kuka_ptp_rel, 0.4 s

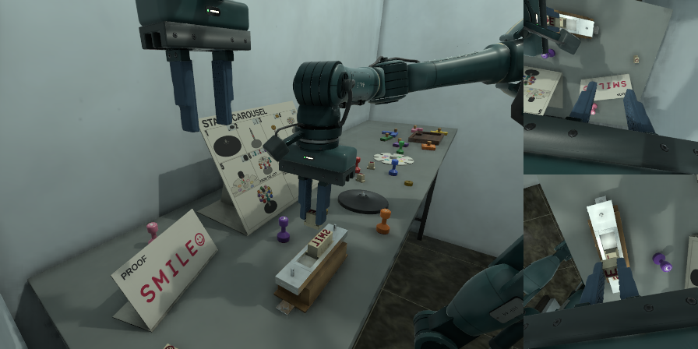R joints 80 -11 -84 65 -102 93 3, 441 135 142, 0 0 -100, 95 -30 0, 19. L joints 109 38 -96 70 -78 101 14, 551 260 320, 0 0 -100, 33 94 0, 40. Torso joints 431. Base. Camera 373 534 374, 35 -86 -37, -93 -37 -2

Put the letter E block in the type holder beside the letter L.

R: PTP_REL {A1 -0.61, A2 -0.25, A3 -0.50, A4 -0.76, A5 -0.40, A6 -0.70, A7 -0.43}
R: GRIP(7.9)
L: PTP_REL {A1 -0.05, A2 -0.06, A3 -0.01, A4 -0.16, A5 -0.01, A6 -0.01, A7 -0.10}
SET_base({forward 0.2, left 0.3, turn_left -0.03})
